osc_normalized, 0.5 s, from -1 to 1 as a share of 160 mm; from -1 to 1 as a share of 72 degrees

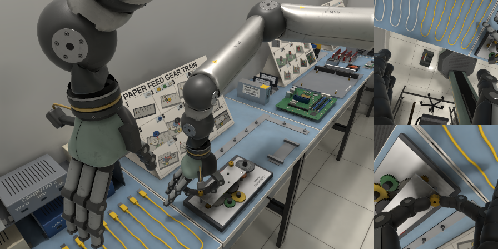R 482 80 858, 0 0 -100, 82 58 0, 11, tips 0 -16 129, 23 93 137, 0 12 131, -23 87 141. L 474 342 1121, 0 0 -100, 0 -100 0, 126, tips 0 76 145, 23 -74 147, 0 -74 147, -23 -74 147. Base. Camera 233 533 1426, 44 -71 -55, -87 -49 -5

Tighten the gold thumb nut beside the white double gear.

[-0.001, 0.001, 0.001, -0.002, 0.001, -0.081, 0.79, 0.000, -0.027, 0.007, 0.000, 0.000, 0.000, 0.000, 0.030, 0.010, 0.000, -0.010, 0.001, 0.000, 0.000, 0.000, 0.000, 0.000, 0.000, -1.00, 0.000, 0.000, 0.000, 0.000, 0.000, 0.000, 0.000, 0.000, 0.000, 0.000, 0.000, 0.000, 0.000, 0.000, 0.000]
